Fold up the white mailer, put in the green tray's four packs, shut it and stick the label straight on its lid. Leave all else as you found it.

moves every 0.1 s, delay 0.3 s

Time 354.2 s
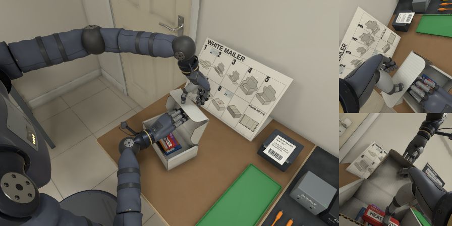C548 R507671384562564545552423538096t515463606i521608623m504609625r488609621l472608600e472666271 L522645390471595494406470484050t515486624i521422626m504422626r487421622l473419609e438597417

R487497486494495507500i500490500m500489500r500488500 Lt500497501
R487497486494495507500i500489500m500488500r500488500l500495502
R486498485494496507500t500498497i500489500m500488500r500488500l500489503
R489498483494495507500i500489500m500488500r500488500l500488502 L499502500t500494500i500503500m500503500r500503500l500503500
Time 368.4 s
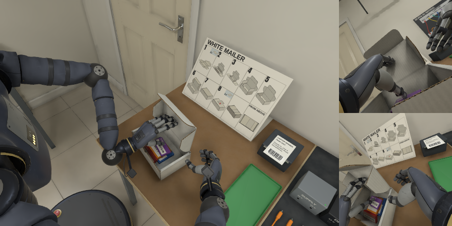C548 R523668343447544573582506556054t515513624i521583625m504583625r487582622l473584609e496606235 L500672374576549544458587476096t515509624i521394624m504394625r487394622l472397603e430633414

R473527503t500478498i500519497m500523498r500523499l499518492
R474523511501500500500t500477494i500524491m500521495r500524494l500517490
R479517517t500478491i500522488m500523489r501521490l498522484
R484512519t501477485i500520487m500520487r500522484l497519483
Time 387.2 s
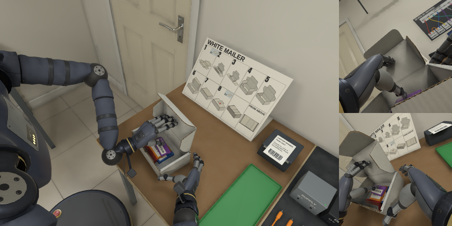C548 R509679344451545574584502555096t515468610i521623612m504624613r487623611l472618591e491615231 L500672374576549544457587476096t515509624i521394624m504394625r487394622l472397603e430633414

R492490497485503493500t500511507i500487508m500488508r500488506l500489507
R492491498486502494500t500508504i500486506m500487505r500489503l501491506
R491494499486502494500t500506503i500486504m500487503r500489501l501493504
R491496500488502495500t500507504i500489502m500489502r500487501
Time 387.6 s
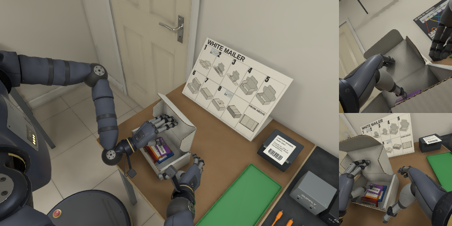C548 R508673341460566563587504550096t515475616i521614620m504615621r487610620l472606601e492604228 L500672374576549544458587476096t515509624i521394624m504394625r487394622l472397603e430633414

R491500503491501496500t500507504i500491501m500490501r500487500l500496502
R492505506494500497500t500512503i500487500m500487500r500488500l500491504
R494507507t500513502i500488500m500488500r500488500l500491503
R498505505t500514501i500489500m500488500r500488500l500491502
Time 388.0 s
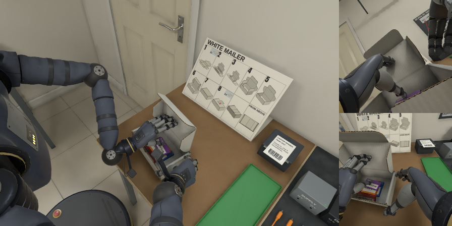C548 R504671339468580551589506545096t515484621i521597625m504600625r487595622l473598606e493601230 L500672374576549544458587476096t515509624i521394624m504394625r487394622l472397603e430633414

Rt500510500i500488500m500488500r500488500l500488501
R501501500t500508499i500488500m500488500r500488500
Rt500511500i500489500m500488500r500495500l499495498
Rt500511500i500495500m500495500r500496500l499493499
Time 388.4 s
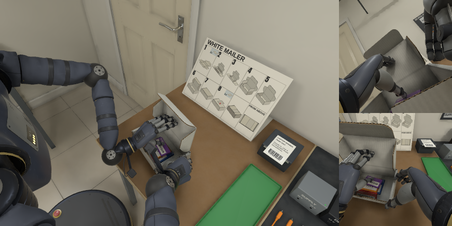C548 R502673342470582548589506546071t515499625i521584625m504586625r487581622l473587610e495602232 L500672374576549543458587476096t515509624i521394624m504394625r487394622l472397603e430633414

Rt500512500i500497500m500495500l500497500
Rt500511500m500497500l500495500
Rt500503500i500497500m500498500
Rt501514497i500491498m500495499
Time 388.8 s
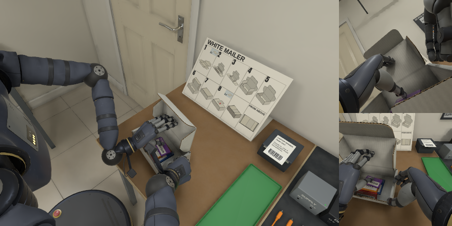C548 R502673342470582548589506546044t515513625i521571626m504573625r487571622l472575609e495602233 L500672374576549544458587476096t515509624i521394624m504394625r487394622l472397603e430633414

Rt500505500i500499500m500499500
Rt501510498i500497499m500497499
Rt500498501i500505501m500502500
R501502500
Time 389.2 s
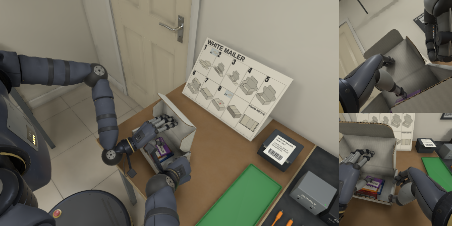C548 R502673342470582548589506546032t515521624i521567625m504569625r487570622l472572609e495602232 L500672374576549544458587476096t515509624i521394624m504394625r487394622l472397603e430633414

R501506500m500502501
R501510500
R501512499
R501510499
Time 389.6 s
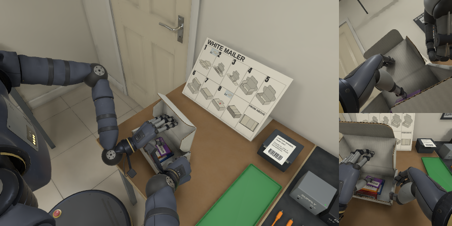C548 R502674341470582548589506546028t515525624i521569625m504569625r487570622l472572609e495603233 L500672374576549543458587476096t515509624i521394624m504394625r487394622l472397603e430633414

R500510500t498500500 Lt502514494
Rt496499501
Rt494499501
hold
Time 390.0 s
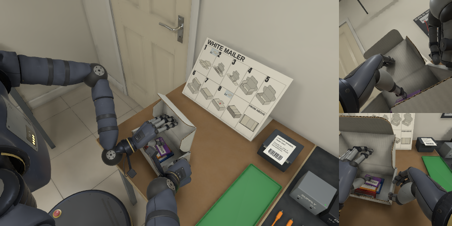C548 R502676341469582549589506546030t519525624i521569625m504570625r487570622l472572609e495604233 L500672374576549544458587476096t515509624i521394624m504394625r487394622l472397603e430633414

Rt493499500
Rt492499500
hold
Rt491499500
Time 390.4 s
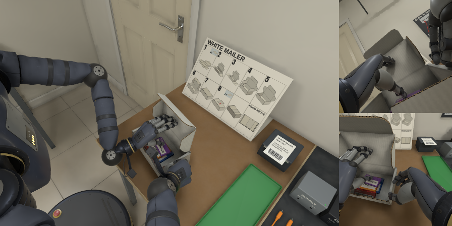C548 R502676341469582549589506546029t519525624i521569625m504570625r487570622l472572609e495603233 L500672374576548544458587476096t515509624i521394624m504394625r487394622l472397603e430633414

Rt491499500
Rt490499500
Rt490499500
Rt489499500
hold
Rt489499500
hold
Rt489498500
Rt488498500
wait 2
Lt501514494
hold
Rt488498499
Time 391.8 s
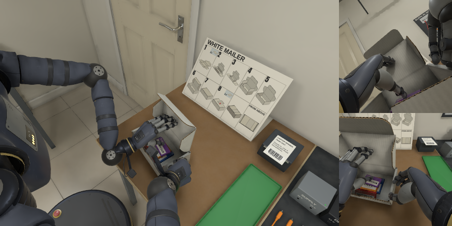C548 R502676341469582549589507546029t515525624i521569625m504570625r487570622l472572609e495603233 L500672374576548544458588476096t516509624i521394624m504394625r487394622l472397603e430633414

Rt488497499
hold
hold
Rt489497500
Lt501513494
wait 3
Lt502512495
Rt490497500 Lt502511495
Lt502511496
Lt502510496
hold
Rt490496499 Lt502509496
hold
Lt502508496
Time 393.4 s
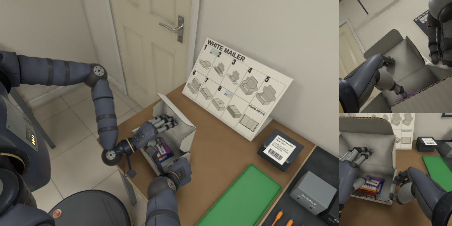C548 R502676341469582549589507546029t514525625i521569625m504570625r487570622l472572609e495603233 L499672374576549544458587476096t516509624i521394624m504394625r487394622l472397603e430633414

Rt491496500
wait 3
Rt492497500
hold
hold
Ri500501500
Rt493497501
Lt501509497
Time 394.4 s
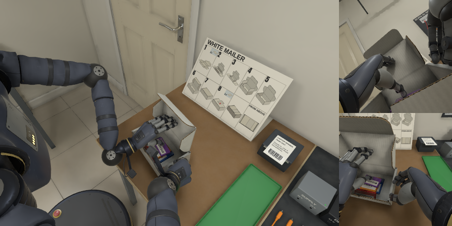C548 R502676341469582549589506546030t514524624i521569625m504570625r487570622l472572609e495603233 L500673374576548544458587476096t517508623i521394624m504394625r487394622l472397603e430633414

hold
Rt493497500
Rt494497500
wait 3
Rt494497500
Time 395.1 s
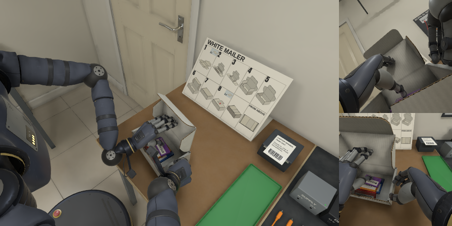C548 R502676341469582548589507546031t515524624i521570625m504570625r487570622l472572609e495603233 L500673374576549544458587476096t516508623i521394624m504394625r487394622l472397603e430633414

hold
hold
hold
hold
Rt495497500
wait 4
Rt498500500i500499500m500499500
Rt500505499i500497499m500498499
Rt501508499i500496499m500497499
Rt500509498i499496499
Rt500509499i500497500
Rt498498501i500503501m500502501
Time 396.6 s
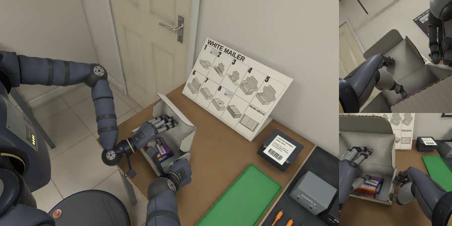C548 R502676341469582548589507546027t516525624i521567625m504568625r487570622l472572609e495603233 L500673373576549544457587476096t516508623i521394624m504394625r487394622l472397603e430633414

Ri500504501
Ri500505501
Rt497498501i500504501m500501500
Ri500504501
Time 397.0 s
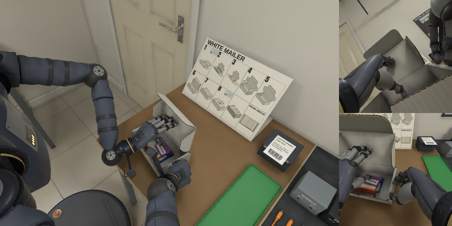C548 R502676340469582548589506546027t517525624i521567625m504568625r487570622l472572609e495603233 L500673373576549544458587476096t516508623i521394624m504394625r487394622l472397603e430633414

hold
Rt496498501
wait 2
R499508502t496498501
hold
Rt495498501
Ri500499500
Rt495498500
Ri500498500
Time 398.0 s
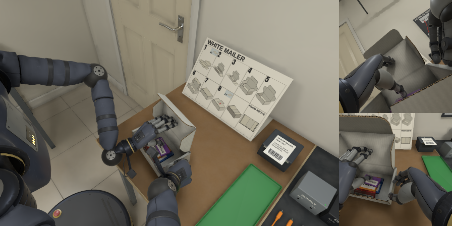C548 R503676341469582548589507546031t516524625i521571626m504569625r487570622l472572609e495603233 L500673373576549544457587476096t516508623i521394624m504394625r487394622l472397603e430633414

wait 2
Rt495499500i500499499
L500503500499500501500t501500499i500506501m500503500r500503500l500503502
Rt494499500 L497494498496500506500t499499501m500505500r500505500e496498507
L493484495493500512500t499496501i500508501r500507500l500504502e492497514
L488481492492500515500m500505500r500504499l500503502e489500515
L483486489491501515500i500506500m500505500r500504500l500505502e488507511
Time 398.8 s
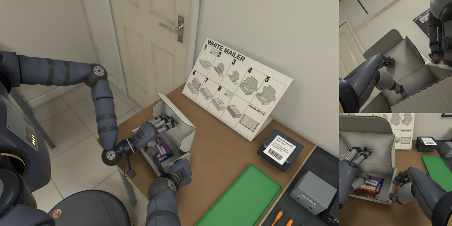C548 R503676341469582548589507546030t516524625i521569625m504569625r487570622l472572609e495603233 L499673373575550543456586475096t516508623i521398625m504395625r487396622l472399604e429633415

L481490488490500516500m500505500r500504500e488512506
L481492489490500516500t500499499i500504500m500505500r500505500l500502501e488515502
L482495489491500516500t500497500m500505500r500504500l500502501
L483499489491500516500t500496500i500503500m500505500r500505500
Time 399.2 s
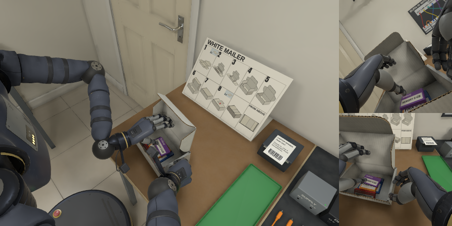C548 R502676341469582548589507546030t515524625i521569625m504569625r487570622l472572609e495603233 L493667369562570535439571466084t515503625i521406625m504402625r487402622l472405607e425635420

L484502490491500516500t500496500i500502500m500504500
L485505490491500516500t500498500i500501500m501500500
Rt494499499 L486507491491499516500t500495500i500503500m500502500
L487509492490499516500t500499500i500500501m500501500
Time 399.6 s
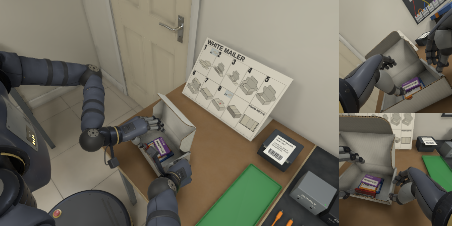C548 R502676341469582548589507546030t515524625i521569625m504569625r487570622l472572609e495603233 L484665363543587525424550457076t515500625i521409625m504408625r487408622l472407608e422639419

L488510492490499516500t500496500i500502500m500502500e497507495
L488511493491499516500t500501500i500499500m499500500e497507495
Ri500501501 L490515494491499516500m499500500e495509496
L493521496490500516500m500499500
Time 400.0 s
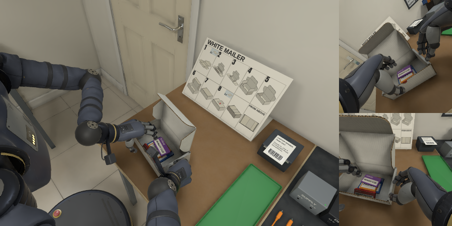C548 R502676341469582548589507546030t515524624i521569625m504569625r487570622l472572609e495603233 L477669359521597512416524452071t515496625i521410626m504410625r487409622l472407608e421643417

Rt493500501 L498523499492500513500
L501522502494500510500m501500500
L502514502496500506500
Ri501502500
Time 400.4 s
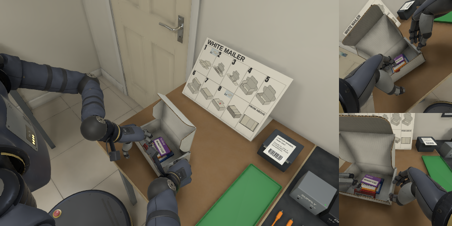C548 R503676341469582549589506546030t515523624i521568625m504569625r487570622l472572609e495603233 L472676356498600499414498450072t515497625i521410626m504410625r487409622l472407608e418647415

hold
hold
Ri500499500
hold
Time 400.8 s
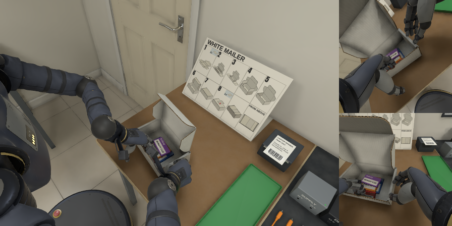C548 R502676341469582549589507546030t515524625i521570626m504569625r487570622l472572609e495603233 L472681356491599495414489450072t515497625i521410626m504410625r487409622l472407608e416648415

L502501502
hold
L502501502
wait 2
R499508502 L501505501
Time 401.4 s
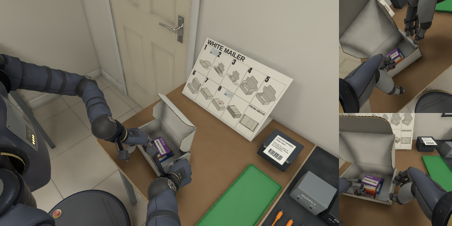C548 R502676341469582548589507546030t515524625i522569626m504569625r487570622l472572609e495603233 L472681356491599495414490450072t515497625i521410626m504410625r487409622l472407608e416648415

L501510501
R498508503t494500500 L501512502
L502512502
R498508503 L504511504
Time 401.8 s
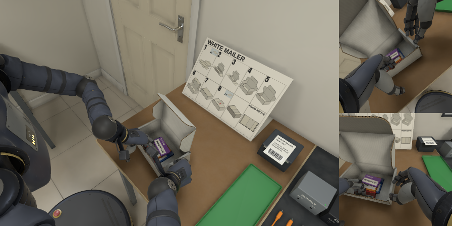C548 R502676341469582548589507546030t515524625i521569626m504569625r487570622l472572609e495603233 L472682356491599495414490450072t515497625i521410626m504410625r487409622l472407608e416648415

Rt496500500 L507510506
L509508507
Ri499500500 L510509507
Rt497499500 L510510508i501494500
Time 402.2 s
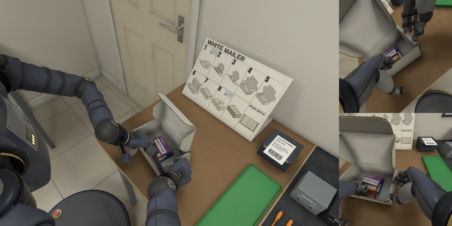C548 R502676341469582548589507546030t514524625i521569626m504569625r487570622l472572609e495603233 L473686357491599495414490450072t515497625i521410626m504410625r487409622l472407608e415650416

Rt497498500 L510510508i501490500m499494501r500497500e502497502
Rt497497500 L508510507i501488500m499492501r500496500
Rt498497500 Li501487499m499491501
Li501485499m499490501r500495500
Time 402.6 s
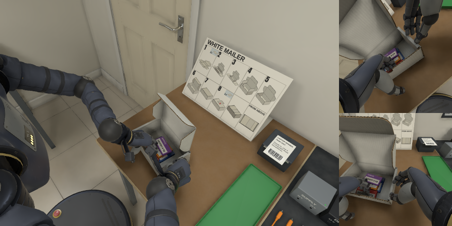C548 R502676341469582548589506546028t514526624i521569626m504569625r487570622l472572609e496603233 L476687359493600495414491450066t515497625i520418625m504415625r487412622l472407608e415649416

Rt498497501 Li502484499m499490501
Rt498497501i500501500 Li502484499m499490501r501496500
R500508502t499496501 L503508504m499490501
L503499505i502484498m499491501r500498500
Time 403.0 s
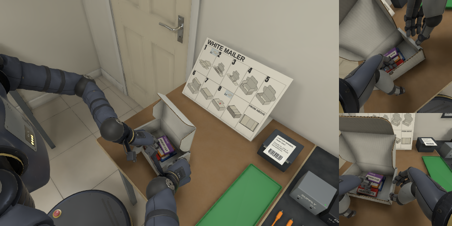C548 R502676341470582549589506546029t514525624i521569625m504569625r487570622l472572609e495604233 L477687359493600495414492450068t515497625i520415625m504413625r487410622l472407608e415648417

L502487506t500497500i501495499m500500501r500504500l500504501
Rt498496501 L498470511500499502500t500496500i500504500m500503500
Ri501501500 L494457515500499500500i499512501m501510500r500505500l500505501e508477516
L495451514500500500500t500496500m500504500r500505500e515460523
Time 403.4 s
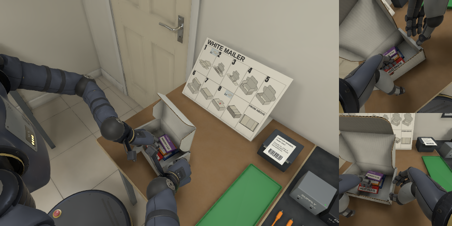C548 R502676341469582548589506546031t515523624i521569625m504569625r487570622l472572609e495603233 L478685360492600495414491450079t515497625i522402625m503405626r488407622l473408608e416648417

L499448510500502500500i499506500m500505500r500505500l500504500e521447523
Rt498498501 L503448506500503501500t499497500i500505500m500505500r500505500e522439519
Ri499499500 L506449504500503502500t499497500i500505500r500505500l500503500e519437515
L509449503499503502500t500497500i500504500m500505500e515433511
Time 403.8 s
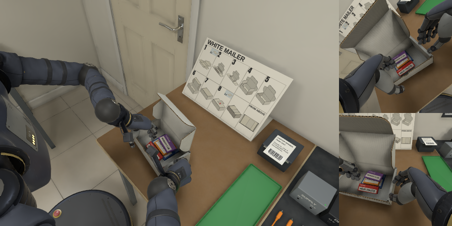C548 R502676341469582548589506546031t515524624i522570625m504569625r487570622l472572609e495603233 L476665365493600496414491450064t516492625i521414625m504413626r488414622l473414609e422633425

L511449503499504501500t500496500i500504500m500504500r500503500l500502500e509433509
L516450504499504501500t500501500i500501500m500501499e505434505
L522454506499504501500t500494500i500504500m500502499e500439502
L531467512499505501500t500498500i500501500e499460499
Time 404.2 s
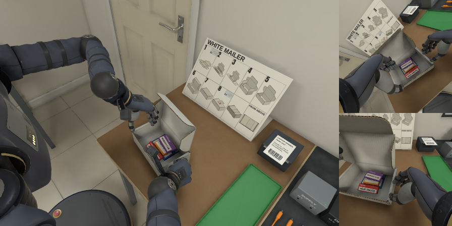C548 R502676341469582548589507546030t515524625i521569625m504569625r487570622l472572609e495603233 L479643366491599496412490454054t515488625i521419625m504419626r488419622l473417609e428605430

L540480519499506502500t500494500i500503500m500502500e501484497
L545492524499506502500t500501500i500499500m500500501e504497495
L547500526499506502500t500501500
L546510526499504502500
